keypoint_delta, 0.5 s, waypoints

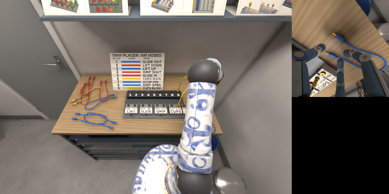R 382 669 509, 0 100 3, 22 3 -97, 39, tips 0 -49 147, 15 9 147, -15 9 146. Base. Head 0 50. Camera 734, 0 77 64, 100 0 0

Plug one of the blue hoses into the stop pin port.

R525535500507500506495500495t500500500i501500499m500500500 B500500500
